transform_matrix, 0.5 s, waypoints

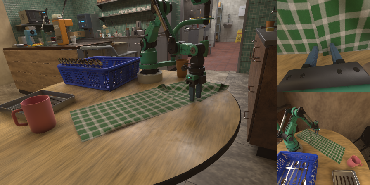R 338 86 15, 0 0 -100, -41 91 0, 30. Camera 868 -243 278, -91 18 -36, 22 97 -8
matrix: -0.913 -0.407 0.000 0.338 -0.407 0.913 0.000 0.086 0.000 0.000 -1.000 0.015; gripper: 0.030

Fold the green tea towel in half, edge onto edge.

matrix: -0.914 -0.406 -0.001 0.338 -0.406 0.914 0.002 0.086 0.000 0.003 -1.000 0.014; gripper: 0.011
